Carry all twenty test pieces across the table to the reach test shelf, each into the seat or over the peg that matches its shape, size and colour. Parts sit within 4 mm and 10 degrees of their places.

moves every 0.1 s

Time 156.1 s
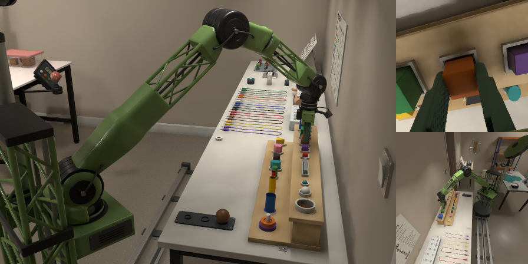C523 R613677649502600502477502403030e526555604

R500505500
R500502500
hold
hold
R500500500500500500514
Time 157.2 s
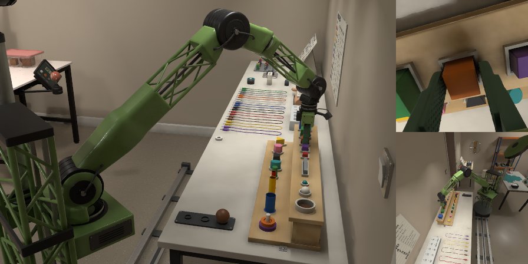C523 R613679649502600502477502403041e527555604

R499484501500500500504
R495475505
R489472511
R477479520
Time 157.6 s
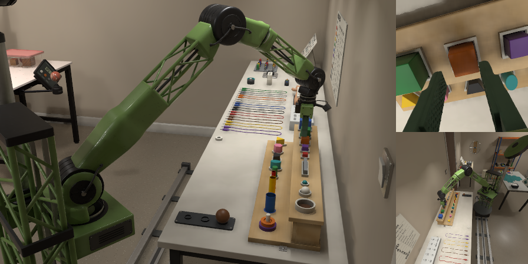C523 R611669652502600502477502403041e522550604

R467490529500500500507
R462501534
R461507535
R461512535
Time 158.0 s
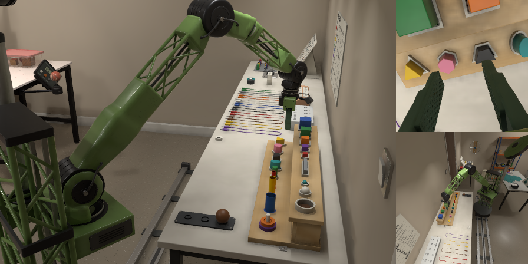C523 R595668666502600502477502403048e513545611

R462515534
R462517533
R462517534
R462517534
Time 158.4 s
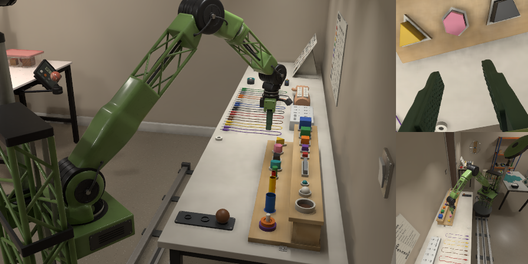C523 R580674679502600501477502403048e505545622

R462518533
R462517533
R462517534
R462516534
